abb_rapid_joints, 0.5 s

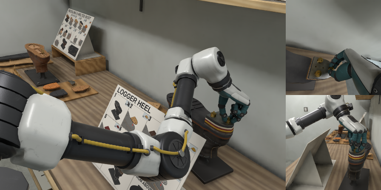R joints 35 45 76 6 -95 57, 464 -639 237, 0 0 -100, 23 -97 0, 6, tips 16 36 124, 23 56 124, 6 57 124, -9 40 60, -20 40 54. Torso joints 405. Base. Camera -267 -396 658, 90 4 -44, 7 -100 4
MoveAbsJ [35.0,45.2,75.6,6.4,-95.4,57.0], vmax, fine, tool0;
g_MoveTo 5.8;
Set_thumb [16.5,35.6,124.0];
Set_index [23.0,55.6,124.4];
Set_middle [5.8,57.3,124.3];
Set_ring [-9.4,39.9,60.1];
Set_little [-20.4,39.5,54.4];
Set_torso [404.7];
Set_base [0.0,0.0,0.0];

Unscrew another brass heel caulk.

MoveAbsJ [17.7,67.7,82.1,57.8,-67.9,13.0], vmax, fine, tool0;
g_MoveTo 0.0;
Set_thumb [16.3,47.6,120.2];
Set_index [22.1,51.1,123.4];
Set_middle [5.7,53.5,122.6];
Set_ring [-10.4,41.0,57.0];
Set_little [-20.6,40.5,51.7];
